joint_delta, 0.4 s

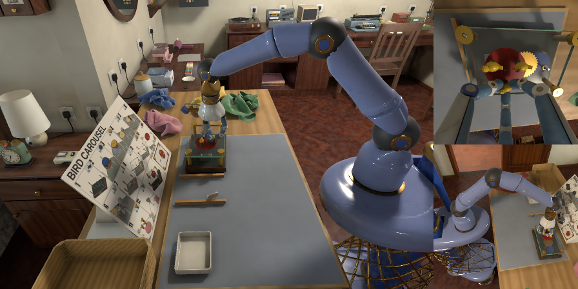R joints 14 38 -6 79 -1 63 103, 571 -189 117, -1 -8 -100, -53 -85 7, 13, tips 0 -14 146, 13 8 146, -12 7 146. Torso joints 515. Base. Camera 557 602 648, 0 -81 -58, -100 2 -3

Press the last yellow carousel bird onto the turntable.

R500497500500501504499487t500507498i489496495m510494495 B500500500
